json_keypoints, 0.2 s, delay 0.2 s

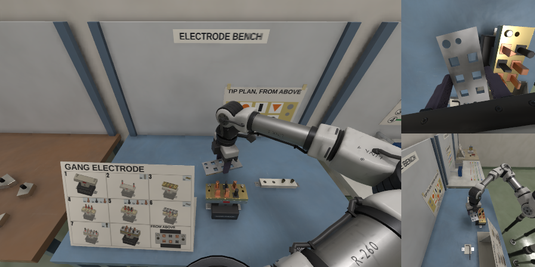R 645 46 172, 1 1 -100, -86 -52 -1, 58. Base. Camera 253 23 629, 75 21 -63, 27 -96 0
{"arm": {"points": [643.9, 44.3, 291.8, 678.0, 65.9, 172.3, 611.6, 25.6, 171.3]}, "base": [0.0, 0.0, 0.000]}

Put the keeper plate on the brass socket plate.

{"arm": {"points": [593.3, 12.9, 307.4, 626.1, 22.0, 187.4, 560.5, 5.0, 187.3]}, "base": [0.2, 0.0, 0.000]}
